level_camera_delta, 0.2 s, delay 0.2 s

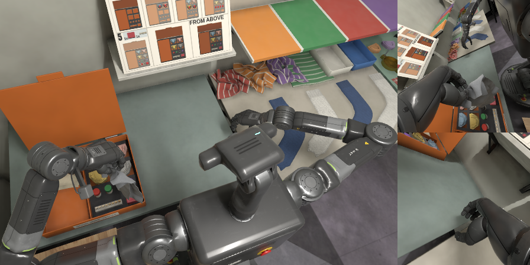R 247 1002 611, -9 99 6, -87 -11 48, 45, tips 15 17 125, 21 77 125, 4 77 125, -13 78 122, -28 79 109. L -193 776 329, 3 100 3, -75 4 -67, 0, tips 16 -42 121, 21 -57 124, 4 -54 124, -12 -52 122, -28 -54 109. Base. Camera 1901, 6 86 51, 100 -7 0

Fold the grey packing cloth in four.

R500500500500500500499t500500500i500500500m500500500r500500500l500500500 L500500500t501490496i500507498m500502499l500500500 B500500500
